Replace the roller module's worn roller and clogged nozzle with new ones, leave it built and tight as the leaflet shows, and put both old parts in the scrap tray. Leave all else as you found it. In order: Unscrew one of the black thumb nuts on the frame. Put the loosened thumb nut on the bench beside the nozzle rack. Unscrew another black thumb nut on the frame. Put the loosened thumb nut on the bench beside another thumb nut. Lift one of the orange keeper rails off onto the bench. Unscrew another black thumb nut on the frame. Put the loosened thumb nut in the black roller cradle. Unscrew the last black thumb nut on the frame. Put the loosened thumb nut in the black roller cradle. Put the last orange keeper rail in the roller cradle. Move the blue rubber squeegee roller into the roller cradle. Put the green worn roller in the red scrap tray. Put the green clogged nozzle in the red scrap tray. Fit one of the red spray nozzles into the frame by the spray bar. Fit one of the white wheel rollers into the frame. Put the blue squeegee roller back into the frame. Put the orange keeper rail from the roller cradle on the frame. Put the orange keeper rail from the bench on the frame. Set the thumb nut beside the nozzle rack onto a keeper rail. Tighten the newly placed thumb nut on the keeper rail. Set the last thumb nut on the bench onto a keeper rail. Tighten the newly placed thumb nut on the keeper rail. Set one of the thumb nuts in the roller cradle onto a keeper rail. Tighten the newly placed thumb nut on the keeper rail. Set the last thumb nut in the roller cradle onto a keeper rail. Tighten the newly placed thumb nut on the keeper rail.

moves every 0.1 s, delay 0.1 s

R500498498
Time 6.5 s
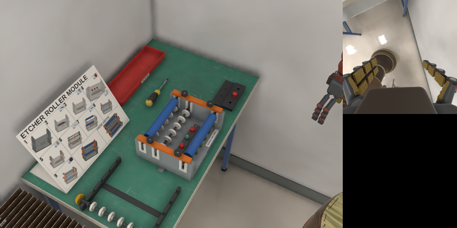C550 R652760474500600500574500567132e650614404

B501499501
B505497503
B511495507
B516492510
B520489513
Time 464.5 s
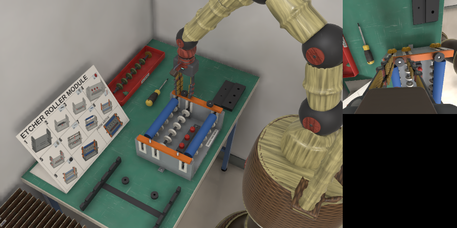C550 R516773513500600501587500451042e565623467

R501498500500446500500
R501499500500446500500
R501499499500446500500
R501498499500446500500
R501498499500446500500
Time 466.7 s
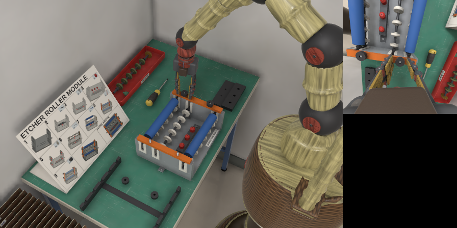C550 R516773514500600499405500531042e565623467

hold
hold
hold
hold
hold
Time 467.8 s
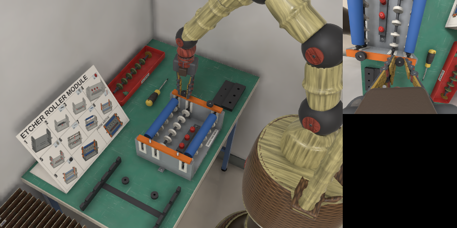C550 R516773514500600499405500531027e565623467

R502498499500546500500
R502498499500554500500
R502498499500555500500
R502498499500555500500
R501498499500555500500
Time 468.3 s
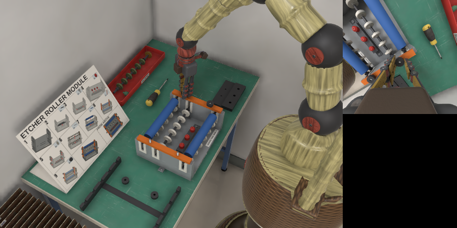C550 R517773514499600500460500592027e565623467

R501498499500555500500
R501498499500555500500
R501498499500554500500
R501498499500554500500
R501498499500554500500
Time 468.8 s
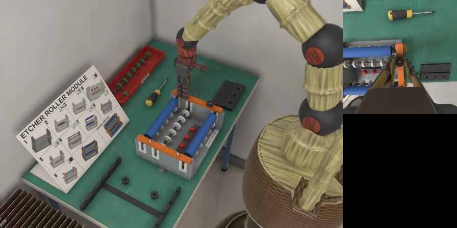C550 R517773514499600500550500587027e565623467

R501498499500554500500
R501498499500554500500
R501498499500555500500
R500498501500556500500
R501498501500552500500
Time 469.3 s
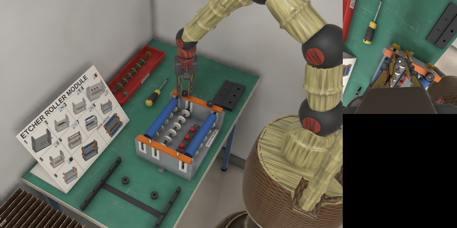C550 R516773513500600501600500494027e565623467

R502498501500534500500
hold
hold
hold
R502498500500517500500
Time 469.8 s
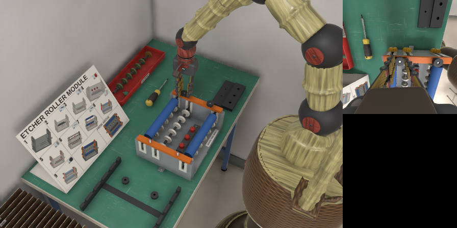C550 R516773513500600500590500457028e565623467

R502498500500530500500
R501498500500522500500
hold
R501498500
hold
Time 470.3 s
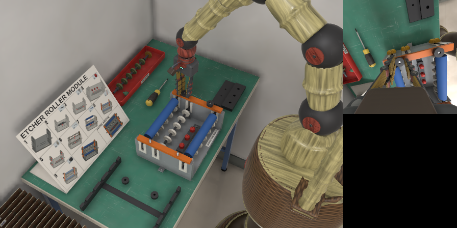C550 R516773513501600500574500433027e565623467

R501498500501501500517
hold
hold
hold
hold
hold
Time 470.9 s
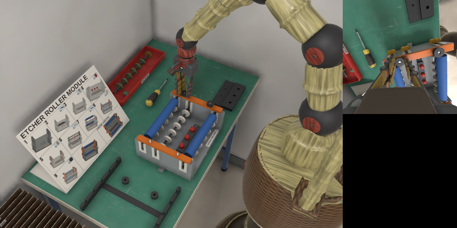C550 R516773513501600501574500433030e565623467

hold
hold
hold
hold
R501492499500496500500
R501485499500492500500
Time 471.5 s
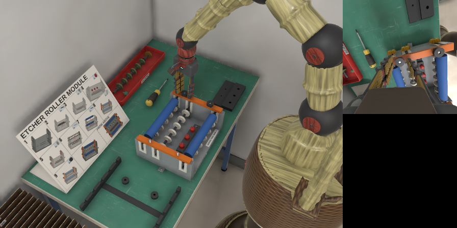C550 R516773513501600501574500433044e565623467

R501481499500490500500
R501483499500491500500
R501489499500495500500
hold
hold
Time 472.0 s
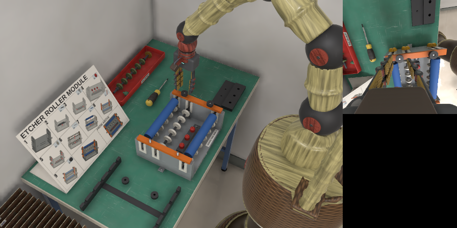C550 R516766513500600501583500444044e568619464

hold
R493498487500492500500
R486497475500485500500
R482497469500483500500
R482498469500483500500
